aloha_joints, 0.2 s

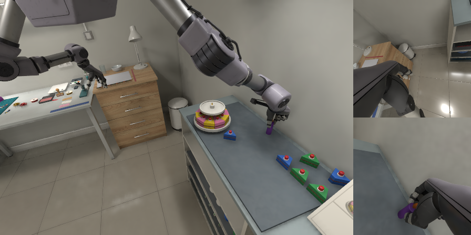R joints -8 43 55 73 -23 -28, 313 -656 74, 0 0 -100, 96 -27 0, 21, tips 15 29 124, 22 65 125, 5 64 126, -11 40 66, -27 38 59. L joints -46 13 135 6 -72 6, 167 305 212, -33 4 -94, -94 5 34, 96, tips 15 12 123, 26 -105 124, 5 -106 125, -16 -106 122, -40 -102 103. Torso joints 718. Base. Camera -419 -599 604, 69 43 -58, 46 -88 -11
[-0.801, 0.221, 2.362, 0.100, -1.250, 0.101, 1.00, 0.015, 0.012, 0.123, 0.026, -0.105, 0.124, 0.005, -0.106, 0.125, -0.016, -0.106, 0.122, -0.040, -0.102, 0.103, -0.141, 0.750, 0.955, 1.271, -0.396, -0.494, 0.22, 0.015, 0.029, 0.124, 0.022, 0.065, 0.125, 0.005, 0.064, 0.126, -0.011, 0.040, 0.066, -0.027, 0.038, 0.059, 0.718, 0.000, 0.000, 0.000]

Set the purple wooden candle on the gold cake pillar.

[-0.801, 0.221, 2.362, 0.100, -1.250, 0.101, 1.00, 0.015, 0.012, 0.123, 0.026, -0.105, 0.124, 0.005, -0.106, 0.125, -0.016, -0.106, 0.122, -0.040, -0.102, 0.103, -0.141, 0.750, 0.955, 1.271, -0.396, -0.494, 0.13, 0.015, 0.033, 0.124, 0.022, 0.060, 0.125, 0.005, 0.058, 0.126, -0.012, 0.041, 0.065, -0.027, 0.038, 0.059, 0.718, 0.000, 0.000, 0.000]
